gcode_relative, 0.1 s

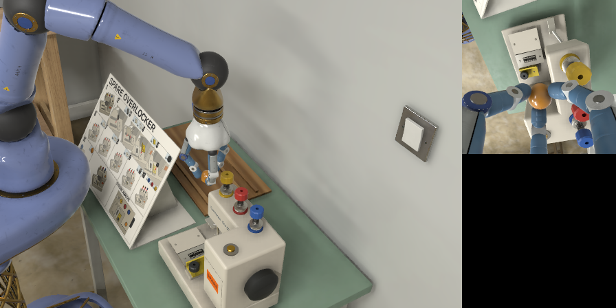R 318 -358 292, 0 0 -100, 54 -84 0, 22, tips 0 -19 146, 18 10 146, -15 9 146. Base. Camera -288 -1024 1037, 57 56 -61, 72 -69 4

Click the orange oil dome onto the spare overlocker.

G91 G1 X-9.7 Y-22.6 Z-1.3 A0.2 B-0.1 C1.8 S6.9
